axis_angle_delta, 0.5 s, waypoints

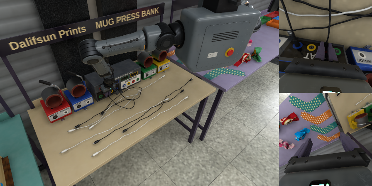R 539 -375 1342, 0 0 -100, 0 100 0, 94. L 311 524 850, 30 11 -95, -34 94 0, 13. Base. Camera -694 587 1730, 71 -22 -66, -30 -95 0

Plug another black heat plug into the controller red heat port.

right position: 0.1 0.1 0.1; rotation: 0.55 -0.83 0.06 0.1
left position: 1.3 0.6 0.4; rotation: 0.40 -0.88 0.24 1.6; gripper: 0.0
base: 0.0 0.0 0.0
